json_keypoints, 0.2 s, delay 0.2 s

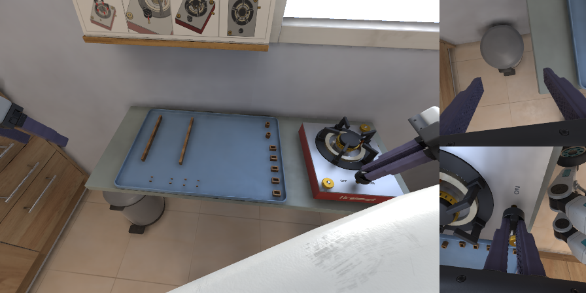R 243 -455 107, 18 41 -90, -91 42 1, 11. L 590 286 144, 28 -13 -95, -44 -90 0, 93. Base. Head -20 52. Camera 141 -26 517, 58 -21 -79, -34 -94 0
{"right": {"points": [221.0, -503.9, 214.5, 256.8, -461.6, 107.0, 228.8, -448.6, 107.2]}, "left": {"points": [557.0, 301.9, 257.9, 565.6, 234.7, 143.7, 615.1, 336.9, 143.8]}, "base": [0.0, 0.0, 0.000], "head": [-0.350, 0.906]}

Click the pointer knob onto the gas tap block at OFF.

{"right": {"points": [220.4, -503.2, 212.9, 251.6, -458.7, 105.4, 233.1, -450.1, 105.5]}, "left": {"points": [557.0, 302.0, 257.9, 565.6, 234.8, 143.7, 615.0, 336.9, 143.8]}, "base": [-0.1, 0.0, 0.000], "head": [-0.349, 0.904]}
